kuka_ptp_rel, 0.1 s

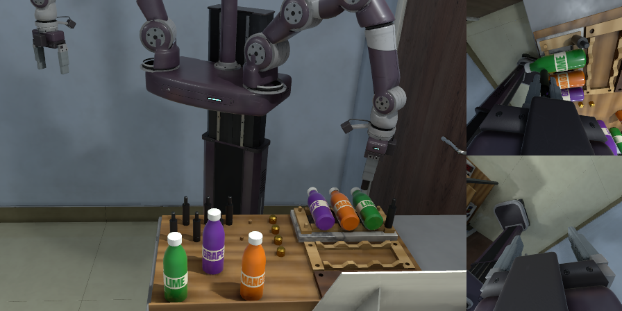R joints 65 18 10 111 0 42 -65, 213 -512 317, 0 0 -100, 0 -100 0, 94. L joints 80 40 14 107 -9 24 25, 108 537 163, -8 -8 -99, 99 12 -9, 19. Torso joints 881. Base. Camera 1273 692 752, -80 -40 -44, -46 89 4

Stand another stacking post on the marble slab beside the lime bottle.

L: PTP_REL {A1 1.81, A2 1.92, A3 0.18, A4 -2.03, A5 2.64, A6 -1.49, A7 2.42}
L: GRIP(0.0)
